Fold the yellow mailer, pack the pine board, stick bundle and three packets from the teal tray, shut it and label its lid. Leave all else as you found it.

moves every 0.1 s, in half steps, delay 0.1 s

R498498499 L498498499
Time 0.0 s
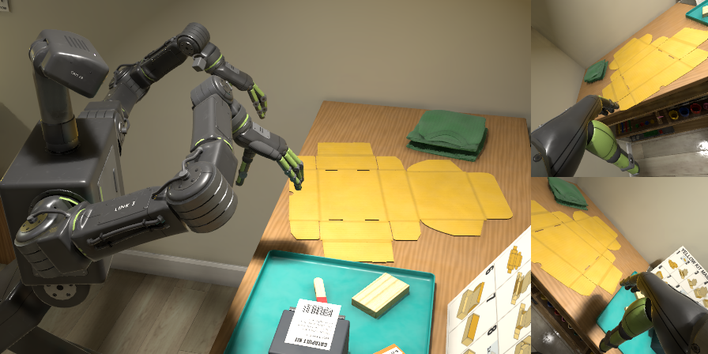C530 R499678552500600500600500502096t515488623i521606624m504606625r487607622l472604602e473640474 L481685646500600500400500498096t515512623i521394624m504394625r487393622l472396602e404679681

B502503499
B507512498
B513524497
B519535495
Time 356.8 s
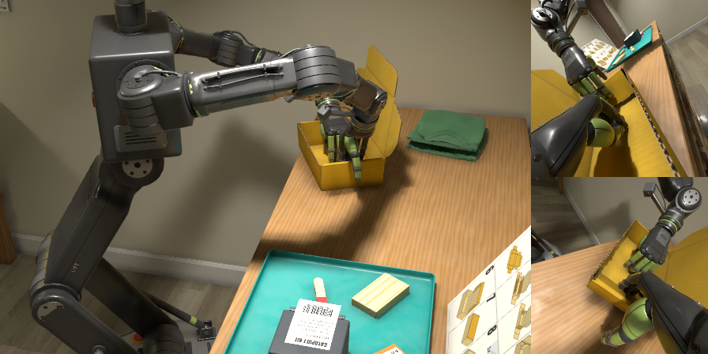C530 R550709613505597477481524595085t515497624i521597625m504596625r488597622l472598606e521619547 L542720647507596473478528593000t515449621i523447626m505449624r487449622l473447610e469664711

R509506492i500499501e503516497
R511508491e504522493
R509510489e504520495
Re503512500
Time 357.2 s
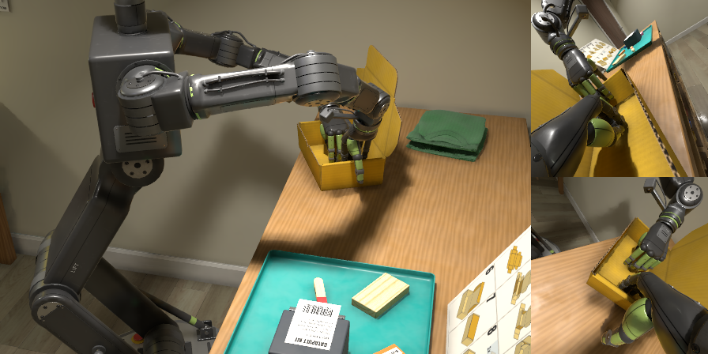C530 R552711612504597477481523595085t515497624i521598626m504597626r488597622l472598606e521622545 L542720647507596473478528593000t515449621i523447626m505450624r487449622l473447610e469664711

Ri500498500
Rm500498500
hold
R500500497
R504502495
R508506491i500498500m500498500
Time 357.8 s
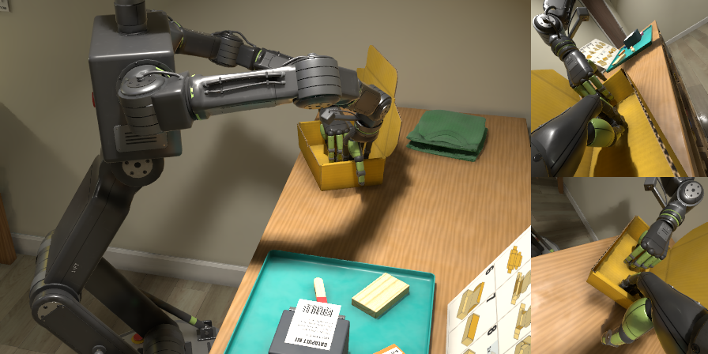C530 R552711612505597477481524595085t515497624i521597625m504597625r488597622l472598606e521623545 L542720647507596473478528593000t515449621i523447626m505449624r487449622l473447610e469664711

R509506489
R510506488
hold
Ri499496501
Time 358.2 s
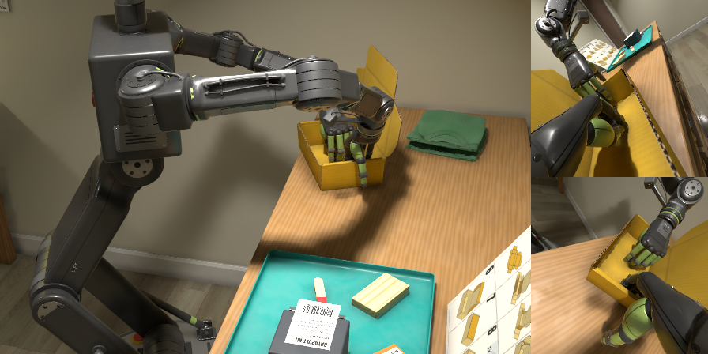C530 R553712611504597478481523595087t515497624i522599625m505599625r488598621l472598606e521624545 L542720647507596473478528593000t515449621i523447626m505449624r487449622l473447610e469664710

Ri499495501m499495500
Ri498494501r499499500
Rt500505500i499495501m499497500l500496502
R505504494i499497501m499499501
R504504495t500505500l500496502
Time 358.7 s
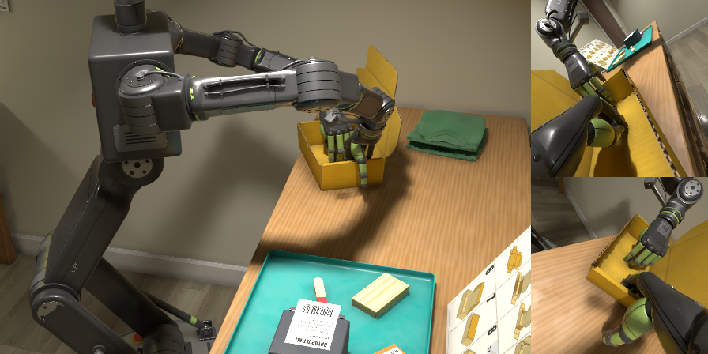C530 R553712611504597478481523595084t515501624i522599625m504599625r487598621l472595607e521624545 L542720647507596473478528593000t515449621i523447626m505449624r487449622l473447610e469664710

R503504497498502499500t500505500l500496502
R501504498t500505500i499497500m500499500l500496502
R500504500500502500500t500505500l500495501
R499504502t500505500l500495500
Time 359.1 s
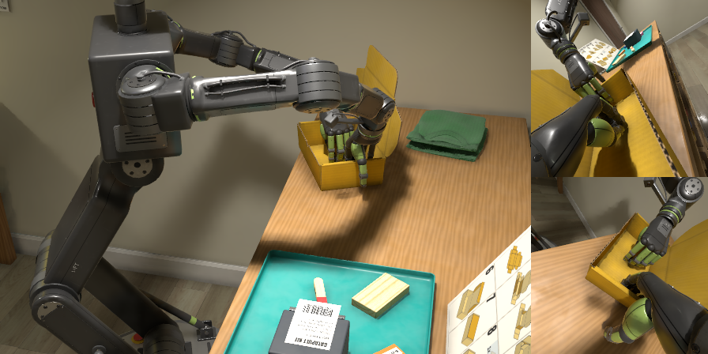C530 R554712612504597478482522596078t515506624i521599625m504600625r487598621l472590609e521625545 L542720647507596473478528593000t515449621i523447626m505449624r487449622l473447610e469664710

R499502504t500504500i500499501l500501500
R498500506501500498500t500504500i500499501l500501500
R496500507503500500500t500504500
R496500507t500504500l500499500
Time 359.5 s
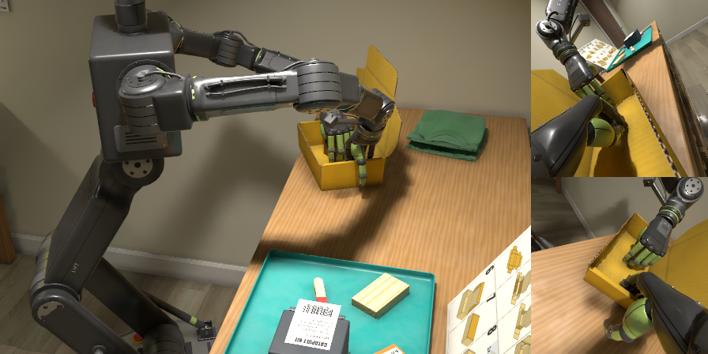C530 R553713613504598479482521596072t515511624i521599625m504599625r487597621l473587610e522625546 L542720647507596473478528593000t515449621i523447626m505449624r487449622l473447610e469664711

R496500507502500501500i500499500l500503499
R496500507503500500500t500503500e501514498
R496500507503500500500t500505500i500496501m500497501r500498500l499507498e503520497
R498500506l499506498e500516494
